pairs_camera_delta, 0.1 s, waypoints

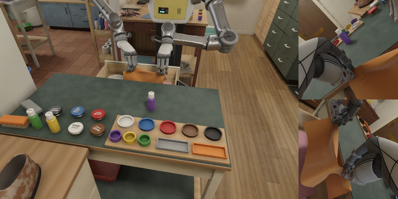R -107 -173 1059, -7 90 42, 66 36 -66, 0, tips 19 53 133, 24 68 135, 6 63 135, -11 62 131. L 67 -148 1029, 1 93 37, 21 -37 91, 0, tips 19 -51 133, 25 -66 134, 6 -60 136, -11 -58 131. Base. Camera 1376, 0 -78 -63

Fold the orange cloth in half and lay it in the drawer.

R: position x=-2 y=+12 z=+5 rotation rx=+2.6 ry=+0.4 rz=-0.3 thumb thumb_x=+3 thumb_y=+25 thumb_z=-13 index index_x=-1 index_y=-13 index_z=-4 middle middle_x=+0 middle_y=-8 middle_z=-4 | L: position x=-1 y=+15 z=+5 rotation rx=-2.2 ry=-0.4 rz=+0.5 thumb thumb_x=+3 thumb_y=-28 thumb_z=-15 index index_x=-2 index_y=+13 index_z=-5 middle middle_x=-1 middle_y=+11 middle_z=-5 | base forward=+0 left=+1 turn_left=+0.0
